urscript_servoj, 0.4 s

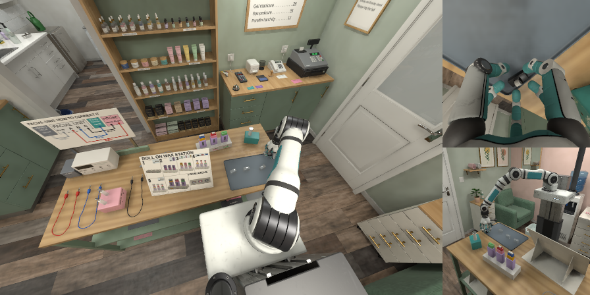R joints 37 76 65 0 39 -23, 570 -381 31, 0 0 -100, 97 -25 0, 49, tips 0 -32 147, 31 -10 147, 19 26 147, -19 26 146, -30 -10 147. Torso joints 924. Base. Head -14 53. Camera 16 166 1002, 59 -15 -80, -25 -97 0
servoj([0.6437, 1.3333, 1.1352, 0.0054, 0.6721, -0.3965])
rq_move(177)
set_thumb([0.000, -0.032, 0.147])
set_index([0.031, -0.010, 0.147])
set_middle([0.019, 0.026, 0.147])
set_ring([-0.019, 0.026, 0.146])
set_little([-0.030, -0.010, 0.147])
set_torso([0.924])
set_base([0.000, 0.000, 0.0000])
set_head([-0.2490, 0.9202])

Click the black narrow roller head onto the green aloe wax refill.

servoj([0.6474, 1.3231, 1.1650, 0.0056, 0.6525, -0.4005])
set_ring([-0.019, 0.027, 0.147])
set_little([-0.031, -0.010, 0.147])
set_base([0.000, 0.000, -0.0002])
